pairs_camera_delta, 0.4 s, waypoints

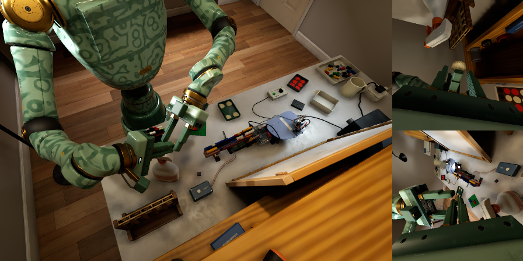R -77 48 542, 67 -11 73, -26 89 37, 5. L -69 33 543, -47 88 12, 70 45 -56, 44. Base. Camera 855, 5 -50 -87

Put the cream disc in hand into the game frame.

R: position x=-8 y=+4 z=-7 rotation rx=-0.6 ry=+0.0 rz=-0.6 grip=-5 | L: position x=+8 y=-11 z=+2 rotation rx=-0.1 ry=+0.4 rz=-0.2 | base forward=+0 left=+0 turn_left=+0.0
